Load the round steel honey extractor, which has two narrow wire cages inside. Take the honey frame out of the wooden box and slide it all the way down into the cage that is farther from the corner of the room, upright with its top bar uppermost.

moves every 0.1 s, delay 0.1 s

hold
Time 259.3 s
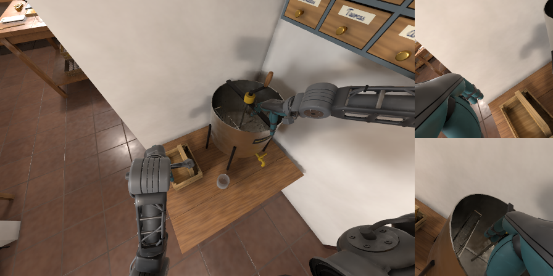C557 R559612343500600500454500589096t515488623i521606624m504606625r487607622e635531267 L463619300500600499547500412096t515512623i521394624m504394625r487393622e459639221

Le495499501
Le488499502
hold
hold
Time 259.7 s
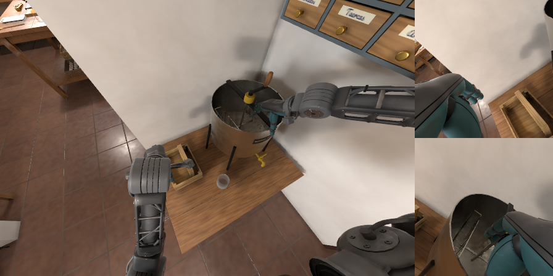C557 R559612343500600500454500589096t515488623i521606624m504606625r487607622e635531267 L463619300499600499547500412096t515512623i521394624m504394625r487393622e456638221

hold
hold
B500500493
B500500482
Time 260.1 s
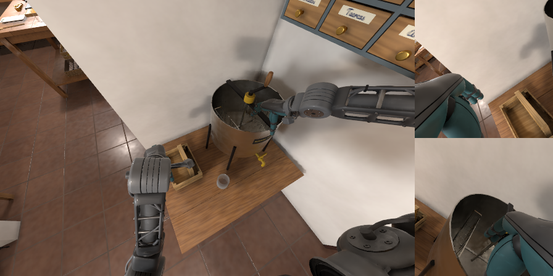C557 R559612343500600500454500589096t515488623i521606624m504606625r487607622e635531267 L463619300500600499547500412096t515512623i521394624m504394625r487393622e456638221

B500500468
B500500456
B500500444
B500500435
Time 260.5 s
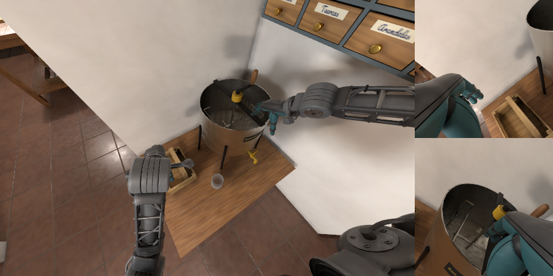C557 R559612343500600500454500589096t515488623i521606624m504606625r487607622e635531267 L463619300500600499547500412096t515512623i521394624m504394625r487393622e456638221

B500500428
B500500424
B500500422
B500500422
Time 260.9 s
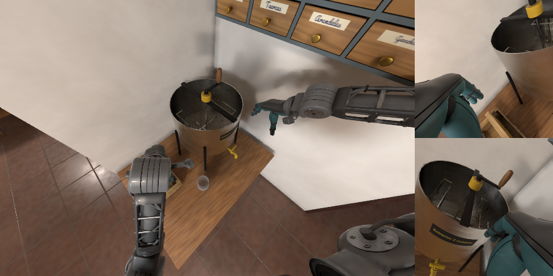C557 R559612343500600500454500589096t515488623i521606624m504606625r487607622e635531267 L463619300500600499547499412096t515512623i521394624m504394625r487393622e456638221

B500500425
B500500430
B500500438
B500500447
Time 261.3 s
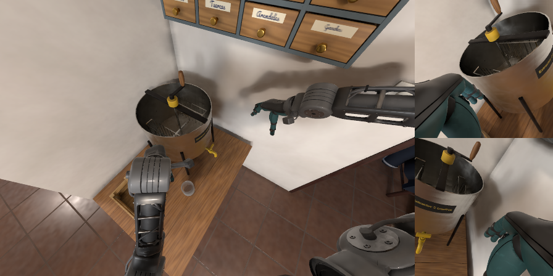C557 R559612343500600500454500589096t515488623i521606624m504606625r487607622e635531267 L463619300500600499547499412096t515512623i521394624m504394625r487393622e456638221

B500500458
B500500471
B500500484
hold
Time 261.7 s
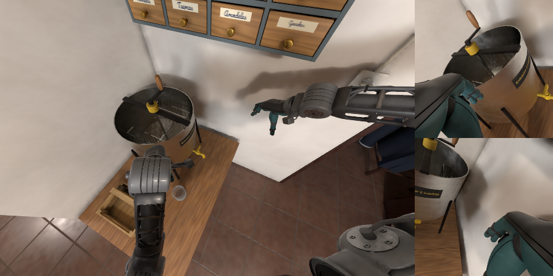C557 R559612343500600500454500589096t515488623i521606624m504606625r487607622e635531268 L463619300500600499547499412096t515512623i521394624m504394625r487393622e456638221

hold
hold
hold
hold
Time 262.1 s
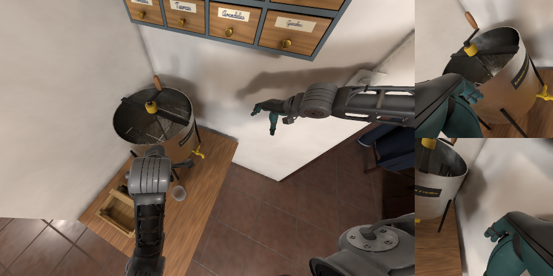C557 R559612343500600500454500589096t515488623i521606624m504606625r487607622e635531267 L463619300500600499547500412096t515512623i521394624m504394625r487393622e456638221

L494505499500502500500t500489501i500511501m500512500r500512500e488502496
L487510497500504500500e475503490
L478518495500507500500t500487501i500513500m500512500r500511500e462505481
L472524494500510500500t500488500i500511500m500512500r500512500e453504473
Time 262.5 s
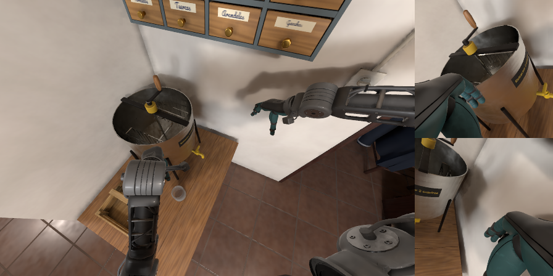C557 R559612343500600500454500589096t515488623i521606624m504606625r487607622e635531267 L458623299499600499542500409079t515500624i521407625m504406625r488405622e447639217

L466530493500512500500t500488500i500512500m500512500r500512500e444501464
L461532492500513500500t500495500i500503500m500501500r500507500e447498458
L459534491500514499500t501481498i500511499m500505499r500504500e461499456
L459534491500514499500t500497500i500503500m500502500
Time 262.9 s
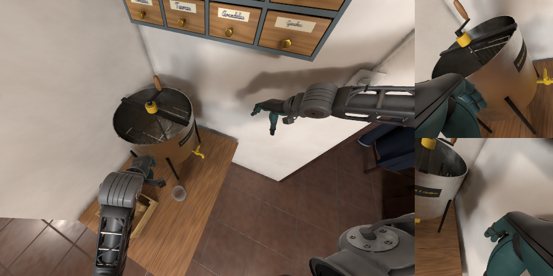C557 R559612343500600500454500589096t515488623i521606624m504606625r487607622e635531267 L442637295499600499524499403056t515487624i521418625m504414625r488416622e426639201

L460534492500514500500t501483498i500511499m500509499
L459534493501514500500t499507500i500497500m500501500
L459535493501514500500
L459535492500513500500t499510501
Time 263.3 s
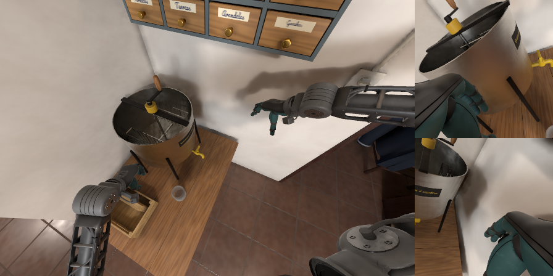C557 R559612343500600500454500589096t515488623i521606624m504606625r487607622e635531267 L425651292500600500504500400049t515484624i521421625m504419625r488418622e418638186

L459534492500513500500
L459534492500514500500
L459534492500514500500
L459534492501514500500
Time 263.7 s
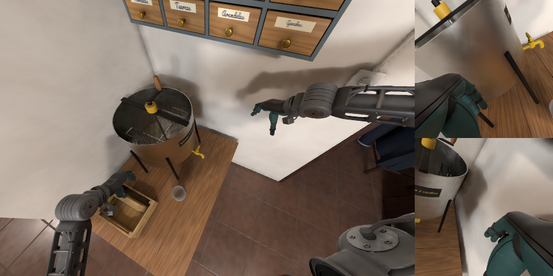C557 R559612343500600500454500589096t515488623i521606624m504606625r487607622e635531267 L408666288500600499484499401054t515488625i521419625m504418625r488418622e411634178

L459533493501514500500
L460533493500513500500
L464530494500512500500
L469526494500510500500
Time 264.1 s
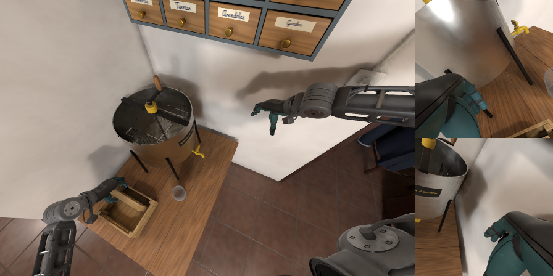C557 R559612343500600500454500589096t515488623i521606624m504606625r487607622e635531267 L392679285500600500465500406054t515488625i521419625m504418625r488418622e407631179

L478519495501508501500
L486512497500505501500
L494506499500502500500
L498502500
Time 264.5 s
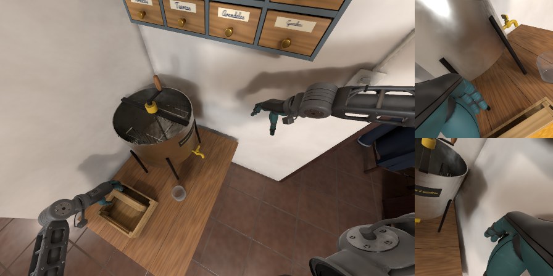C557 R559612343500600500454500589096t515488623i521606624m504606625r487607622e635531267 L385685284500600500458500409054t515488625i521419625m504418625r488418622e406630181

hold
hold
L501507500t501496499i500502500r500505500
L501515499t501486498i500507500m500503500
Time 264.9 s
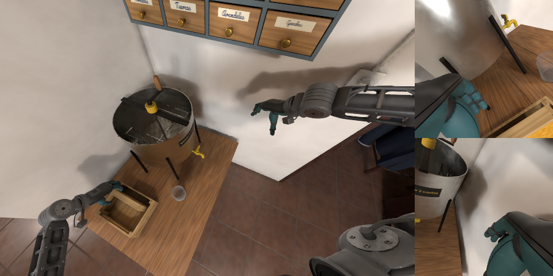C557 R559612343500600500454500589096t515488623i521606624m504606625r487607622e635531267 L385686284500600500458500409053t515487624i521419625m504418625r488419622e406630181

L502525499t500495499i500503500m500501500
L503530498500500501500t501486498i500508499m500505499r500501500
L502529499t500505501i500499500m500503500
L501525499
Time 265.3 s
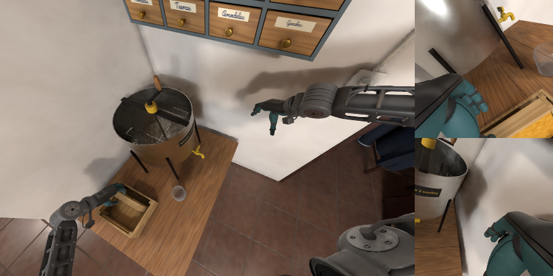C557 R559612343500600500454500589096t515488623i521606624m504606625r487607622e635531267 L386696283500600500458500409036t516475623i521426625m504422624r488422622e408632183

L500521500m500500501
L500519500t500495500i500506500m500505500r500506500
L501517500t500488500i500511500m500511500r500512500
L500514500t500488500i500511500m500512500r500512500
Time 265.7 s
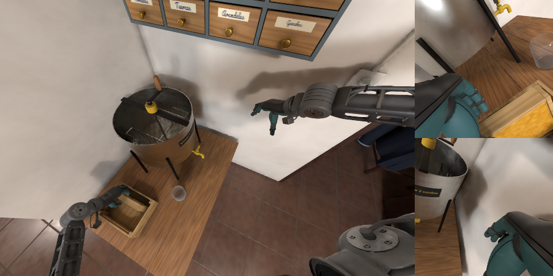C557 R559612343500600500454500589096t515488623i521606624m504606625r487607622e635531267 L386706283500600500458500409033t515477624i521429625m504428625r488428622e411634186

L500508500t500490500i500511500m500512500r500513500
Lt500497499i500501500m500499500r500501500
Lt501484495i500505498m500500499r500503499
L499502498499500500500t503472489i499511495m500503497r500500499
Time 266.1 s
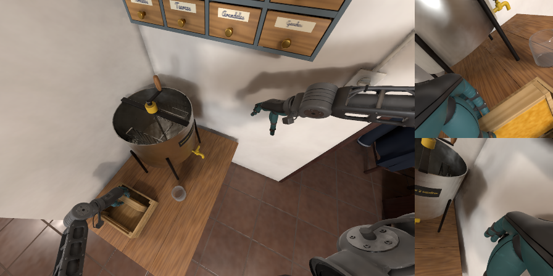C557 R559612343500600500454500589096t515488623i521606624m504606625r487607622e635531267 L386707283499600500458500409025t515473624i521434625m504433625r487434622e412634186

L500501499t503471489i499515495m500507497r501506498
Lt503472489i499518494m500510497
hold
hold
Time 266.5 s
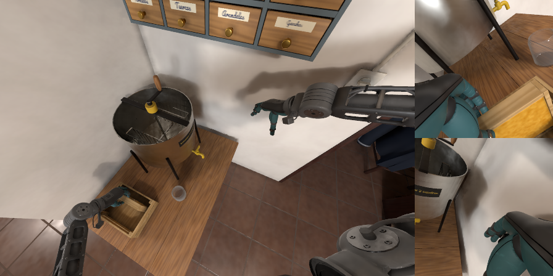C557 R559612343500600500454500589096t515488623i521606624m504606625r487607622e635531267 L386707283499600500458499409022t515471624i521434625m504434625r488434622e412634186

Li500517495r500506498
hold
L500499500
L500493500
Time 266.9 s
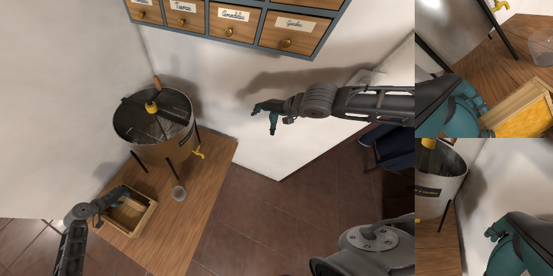C557 R559612343500600500454500589096t515488623i521606624m504606625r487607622e635531267 L386707283500600500458499409022t515471624i522434625m504434625r487434622e412634187

L500483500
L499468501
L498454501
L498446500
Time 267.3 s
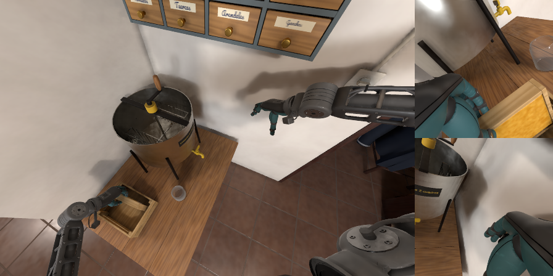C557 R559612343500600500454500589096t515488623i521606624m504606625r487607622e635531267 L386696283499600500458499409022t517471624i522434625m504434625r487435621e409632183

L499443500t500471489m501508497
L501442502
L502442504500501500500
L503443508
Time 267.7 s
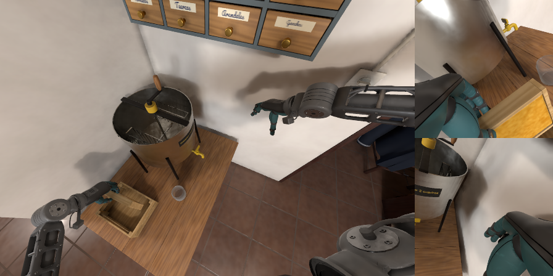C557 R559612343500600500454500589096t515488623i521606624m504606625r487607622e635530267 L386673283499600500458499409022t517471624i522434625m504434625r487435621e403627179

L504444512
L507445515
L508446517e493491522
L509446519
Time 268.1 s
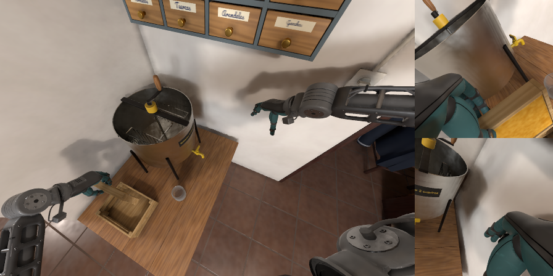C557 R559612343500600500454500589096t515488623i521606624m504606625r487607622e635530267 L389651289499600500458499409022t517471624i522434625m504434625r487435621e399623185

L509446520t499471489r501504499
L509447521
L510448521
L511448522
